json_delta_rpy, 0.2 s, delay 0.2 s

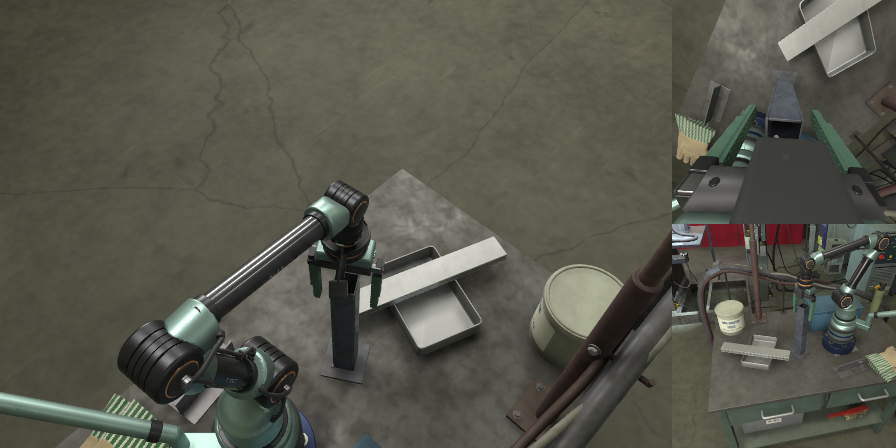R 181 -139 249, 0 0 -100, -21 -98 0, 80. Camera -307 -140 1093, 60 2 -80, 1 -100 -2

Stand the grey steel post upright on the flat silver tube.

{"arm": {"rotation": {"roll": 0.0, "pitch": 0.0, "yaw": 0.2}, "grip": 0.50}}
